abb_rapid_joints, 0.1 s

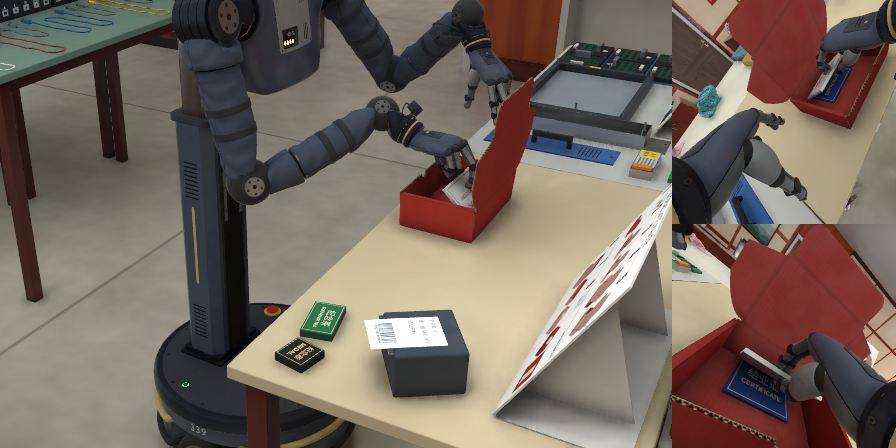R joints 12 1 -50 108 -40 -70 51, 514 31 869, 49 1 -87, 87 1 49, 6, tips 15 36 124, 23 57 125, 7 57 125, -10 43 56, -22 42 51. L joints 14 33 2 126 50 -96 -5, 460 257 942, 0 0 -100, -86 51 0, 96, tips 15 12 123, 24 -106 124, 6 -106 125, -10 -40 66, -21 -39 60. Torso joints 700. Base. Camera 1098 -1535 1624, -44 77 -46, 87 50 1
T_ROB_R: MoveAbsJ [11.9,1.4,-49.5,107.7,-39.8,-69.8,50.5], vmax, fine, tool0;
T_ROB_R: g_MoveTo 5.8;
T_ROB_R: Set_thumb [15.3,36.2,123.7];
T_ROB_R: Set_index [23.3,57.2,124.7];
T_ROB_R: Set_middle [6.9,56.8,124.9];
T_ROB_R: Set_ring [-10.0,42.7,55.6];
T_ROB_R: Set_little [-21.8,41.7,50.5];
T_ROB_L: MoveAbsJ [13.8,33.2,1.6,125.5,49.7,-95.9,-4.9], vmax, fine, tool0;
T_ROB_L: g_MoveTo 96.0;
T_ROB_L: Set_thumb [14.8,12.0,123.1];
T_ROB_L: Set_index [24.0,-105.8,124.3];
T_ROB_L: Set_middle [6.2,-106.2,125.4];
T_ROB_L: Set_ring [-9.7,-40.1,66.0];
T_ROB_L: Set_little [-21.3,-39.2,60.1];
Set_torso [700.2];
Set_base [0.0,0.0,0.0];

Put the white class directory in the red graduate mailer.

T_ROB_R: MoveAbsJ [13.3,1.5,-49.5,106.7,-34.5,-73.4,49.3], vmax, fine, tool0;
T_ROB_R: g_MoveTo 10.6;
T_ROB_R: Set_thumb [15.3,34.2,122.7];
T_ROB_R: Set_index [23.4,61.2,124.7];
T_ROB_R: Set_middle [6.9,60.8,124.9];
T_ROB_R: Set_ring [-10.1,42.2,56.0];
T_ROB_R: Set_little [-21.2,41.0,51.1];
T_ROB_L: MoveAbsJ [13.9,33.2,1.6,125.4,49.7,-95.9,-4.9], vmax, fine, tool0;
T_ROB_L: Set_thumb [14.8,11.8,123.3];
T_ROB_L: Set_index [24.1,-105.8,124.4];
T_ROB_L: Set_middle [6.3,-105.6,125.1];
T_ROB_L: Set_ring [-9.5,-39.7,66.1];
T_ROB_L: Set_little [-21.3,-38.8,59.5];
